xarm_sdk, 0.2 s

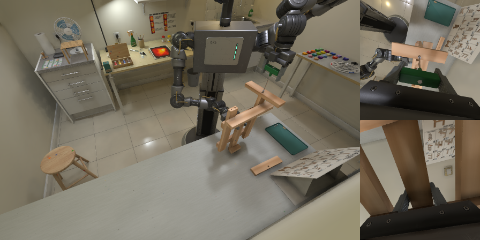R 480 116 251, 83 56 2, -56 83 0, 48. L 421 189 557, 0 1 -100, 85 52 1, 75. Base. Camera 1135 -186 975, -69 -6 -73, -7 100 -2
right.set_servo_cartesian([480.4, 116.3, 251.3, -6.5, 89.0, 27.4])
right.set_gripper_position(368)
left.set_servo_cartesian([421.4, 188.9, 556.5, 179.5, -0.5, 121.7])
left.set_gripper_position(579)
base.move(0.0, 0.0, 0.0)

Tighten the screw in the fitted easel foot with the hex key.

right.set_servo_cartesian([480.3, 115.4, 246.3, -35.1, 89.8, -1.2])
right.set_gripper_position(292)
left.set_servo_cartesian([423.5, 189.4, 553.4, 179.4, -1.0, 111.2])
left.set_gripper_position(502)
